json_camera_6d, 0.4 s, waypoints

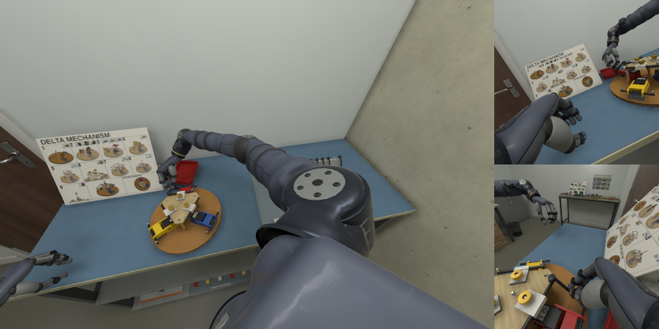R -325 96 705, 14 96 23, -97 18 -14, 0, tips 17 45 124, 25 53 126, 6 52 124, -10 41 59, -21 41 54. L -545 308 488, 27 34 90, 19 90 -40, 20, tips 15 -30 124, 21 -64 126, 4 -64 125, -12 -65 122, -27 -67 110. Base. Head -55 46. Camera 665, 0 -70 -72
{"right": {"position": [-0.325, 0.096, 0.705], "rotation": [0.177, 0.204, -0.963, -0.974, 0.178, -0.142], "gripper": 0.000, "thumb": [0.017, 0.045, 0.124], "index": [0.025, 0.053, 0.126], "middle": [0.006, 0.052, 0.124], "ring": [-0.010, 0.041, 0.059], "little": [-0.021, 0.041, 0.054]}, "left": {"position": [-0.545, 0.308, 0.488], "rotation": [0.944, -0.277, -0.178, 0.188, 0.898, -0.399], "gripper": 0.020, "thumb": [0.015, -0.030, 0.124], "index": [0.021, -0.064, 0.126], "middle": [0.004, -0.064, 0.125], "ring": [-0.012, -0.065, 0.122], "little": [-0.027, -0.067, 0.110]}, "base": [0.000, 0.000, 0.000], "head": [-0.968, 0.798]}

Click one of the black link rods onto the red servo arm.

{"right": {"position": [-0.325, 0.082, 0.692], "rotation": [0.177, 0.204, -0.963, -0.973, 0.184, -0.140], "gripper": 0.000, "thumb": [0.015, 0.050, 0.122], "index": [0.023, 0.047, 0.124], "middle": [0.006, 0.050, 0.124], "ring": [-0.010, 0.041, 0.059], "little": [-0.021, 0.041, 0.053]}, "left": {"position": [-0.546, 0.308, 0.489], "rotation": [0.944, -0.278, -0.179, 0.189, 0.897, -0.400], "gripper": 0.019, "thumb": [0.015, -0.030, 0.124], "index": [0.021, -0.064, 0.126], "middle": [0.004, -0.064, 0.125], "ring": [-0.012, -0.065, 0.122], "little": [-0.027, -0.068, 0.110]}, "base": [0.000, 0.000, 0.001], "head": [-0.967, 0.798]}
